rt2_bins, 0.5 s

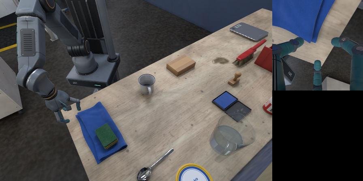R 492 132 53, -7 10 -99, 58 -80 -13, 66, tips 0 -41 147, 35 20 146, -35 20 147. Camera 810 558 662, -62 -17 -76, -19 98 -6

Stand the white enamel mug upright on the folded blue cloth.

0 131 124 133 127 128 112 134 128 128 128 128 128 128 128 128 128
